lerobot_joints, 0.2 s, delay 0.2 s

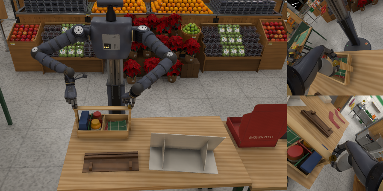R joints 42 64 -70 124 29 -58 58, 453 -227 220, -1 0 -100, 98 20 -1, 19, tips 13 30 124, 23 65 125, 5 63 124, -10 43 56, -22 42 51. L joints 77 36 -101 83 119 -77 -105, 450 146 219, 0 0 -100, 81 59 0, 18, tips 16 -30 123, 24 -61 124, 6 -65 124, -11 -43 56, -22 -42 51. Torso joints 936. Base. Camera 1832 193 1231, -83 3 -56, 1 100 2
{"right_j1.pos": 42.3, "right_j2.pos": 64.3, "right_j3.pos": -70.4, "right_j4.pos": 124.3, "right_j5.pos": 29.3, "right_j6.pos": -58.4, "right_j7.pos": 58.3, "right_grip.pos": 20, "right_thumb_x.pos": 12.9, "right_thumb_y.pos": 29.9, "right_thumb_z.pos": 123.8, "right_index_x.pos": 23.2, "right_index_y.pos": 64.8, "right_index_z.pos": 125.1, "right_middle_x.pos": 5.4, "right_middle_y.pos": 62.7, "right_middle_z.pos": 124.0, "right_ring_x.pos": -10.1, "right_ring_y.pos": 43.1, "right_ring_z.pos": 55.8, "right_little_x.pos": -21.9, "right_little_y.pos": 41.9, "right_little_z.pos": 51.0, "left_j1.pos": 77.1, "left_j2.pos": 36.2, "left_j3.pos": -100.8, "left_j4.pos": 83.3, "left_j5.pos": 119.1, "left_j6.pos": -77.1, "left_j7.pos": -105.0, "left_grip.pos": 19, "left_thumb_x.pos": 16.1, "left_thumb_y.pos": -30.2, "left_thumb_z.pos": 123.2, "left_index_x.pos": 23.5, "left_index_y.pos": -61.2, "left_index_z.pos": 123.6, "left_middle_x.pos": 5.8, "left_middle_y.pos": -64.7, "left_middle_z.pos": 124.0, "left_ring_x.pos": -10.6, "left_ring_y.pos": -43.2, "left_ring_z.pos": 55.8, "left_little_x.pos": -22.0, "left_little_y.pos": -42.2, "left_little_z.pos": 51.2, "t1.pos": 935.7, "forward.pos": 0.0, "left.pos": 0.0, "turn_left.pos": 0.0}

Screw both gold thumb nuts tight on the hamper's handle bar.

{"right_j1.pos": 39.5, "right_j2.pos": 57.1, "right_j3.pos": -68.0, "right_j4.pos": 126.2, "right_j5.pos": 19.9, "right_j6.pos": -78.7, "right_j7.pos": 79.4, "right_grip.pos": 4, "right_thumb_x.pos": 19.5, "right_thumb_y.pos": 53.9, "right_thumb_z.pos": 114.9, "right_index_x.pos": 21.6, "right_index_y.pos": 54.2, "right_index_z.pos": 122.0, "right_middle_x.pos": 5.6, "right_middle_y.pos": 55.9, "right_middle_z.pos": 121.3, "right_ring_x.pos": -10.2, "right_ring_y.pos": 43.4, "right_ring_z.pos": 55.6, "right_little_x.pos": -21.5, "right_little_y.pos": 41.6, "right_little_z.pos": 51.4, "left_j1.pos": 79.0, "left_j2.pos": 29.2, "left_j3.pos": -103.5, "left_j4.pos": 79.3, "left_j5.pos": 117.0, "left_j6.pos": -87.5, "left_j7.pos": -120.7, "left_grip.pos": 3, "left_thumb_x.pos": 12.1, "left_thumb_y.pos": -59.2, "left_thumb_z.pos": 111.2, "left_index_x.pos": 21.6, "left_index_y.pos": -54.5, "left_index_z.pos": 120.9, "left_middle_x.pos": 5.6, "left_middle_y.pos": -51.0, "left_middle_z.pos": 118.2, "left_ring_x.pos": -10.8, "left_ring_y.pos": -43.6, "left_ring_z.pos": 55.5, "left_little_x.pos": -21.2, "left_little_y.pos": -41.3, "left_little_z.pos": 52.1, "t1.pos": 935.6, "forward.pos": 0.0, "left.pos": 0.0, "turn_left.pos": 0.0}
